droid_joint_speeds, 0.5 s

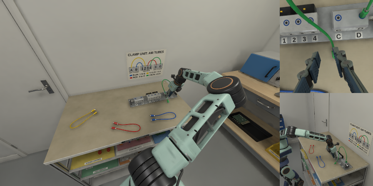R joints 99 62 59 78 -44 52 -28, 358 -560 966, 33 -6 -94, -21 -98 -1, 32. Torso joints 405. Base. Head -40 39. Camera -15 80 1553, 60 -50 -62, -64 -77 0

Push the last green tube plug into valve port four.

[-0.38, 0.33, -0.13, -0.79, 0.09, 0.59, -0.18, 0.77, 0.000, 0.000, 0.000, 0.000, 0.00, 0.00]
